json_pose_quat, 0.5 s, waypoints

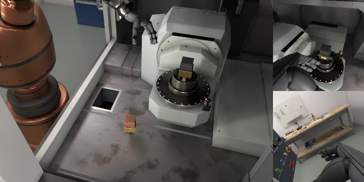R 492 -13 481, 45 85 -29, 84 -51 -18, 81, tips 13 -10 103, 18 89 104, 3 90 105, -11 90 102. L 136 740 437, 60 31 -73, 68 -69 26, 75, tips 13 5 104, 18 -83 106, 3 -83 105, -10 -84 102. Camera 862 915 917, -69 -20 -70, -27 96 0
{"right": {"position": [0.492, -0.013, 0.481], "rotation": [0.355, -0.723, -0.348, -0.480], "gripper": 0.081, "thumb": [0.013, -0.010, 0.103], "index": [0.018, 0.089, 0.104], "middle": [0.003, 0.090, 0.105], "ring": [-0.011, 0.090, 0.102]}, "left": {"position": [0.136, 0.740, 0.437], "rotation": [0.016, -0.844, -0.394, -0.364], "gripper": 0.075, "thumb": [0.013, 0.005, 0.104], "index": [0.018, -0.083, 0.106], "middle": [0.003, -0.083, 0.105], "ring": [-0.010, -0.084, 0.102]}}

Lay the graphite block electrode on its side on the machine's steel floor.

{"left": {"position": [0.121, 0.806, 0.411], "rotation": [0.204, -0.726, -0.578, -0.311], "index": [0.018, -0.084, 0.105], "ring": [-0.011, -0.083, 0.102]}}
